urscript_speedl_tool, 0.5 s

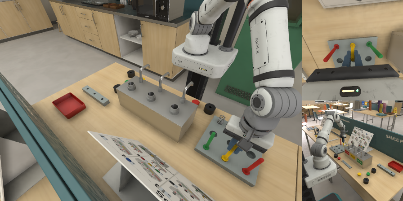R 275 446 217, 0 100 0, -78 0 63, 11. Base. Camera 556, -1 70 72, 100 2 0

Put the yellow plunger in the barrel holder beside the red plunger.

speedl(in_tool([0.000, 0.000, 0.007, 0.00, 0.00, 0.00]), a=5)
rq_move(172)
set_base([0.000, 0.000, 0.000])
